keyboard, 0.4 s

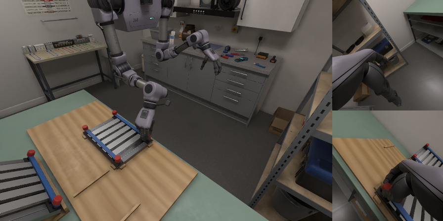R -74 566 555, 2 100 -1, -35 0 -94, 17, tips 14 31 123, 22 61 125, 5 64 126, -12 43 56, -28 40 51. L 296 420 1023, 0 100 0, -75 0 66, 96, tips 15 12 123, 26 -105 124, 5 -106 125, -16 -106 122, -40 -102 103. Base. Camera 634, 1 60 80, 100 -2 0

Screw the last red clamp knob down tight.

R> a1 w1 e2 x15
